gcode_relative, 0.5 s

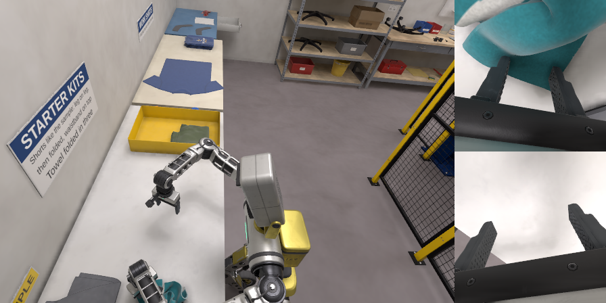R 444 -166 1012, -3 -5 -100, 91 -42 0, 90. L 508 123 821, 0 0 -100, 68 73 0, 50. Base. Camera 295 496 2010, -9 -72 -68, -99 3 11

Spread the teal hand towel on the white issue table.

T2 G91 G1 X-0.1 Y-0.2 Z-10.4 A-0.1 B0.0 C-0.3 S49.6
